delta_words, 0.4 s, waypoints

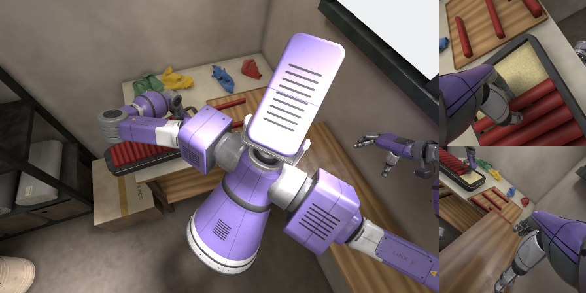R 500 634 325, 0 100 0, -43 0 90, 96, tips 15 -12 123, 21 106 124, 4 106 125, -13 107 122. L -202 925 641, -42 88 -22, -77 -48 -42, 18, tips 15 -24 125, 15 -70 125, 7 -43 74, -10 -40 66. Base. Camera 1006, 0 86 51, 100 0 0

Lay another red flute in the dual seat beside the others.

R right 0 L right 12 up 27 away 7 ccw 1 open 4t500503500i500496500m500500500r499500500 B500500500
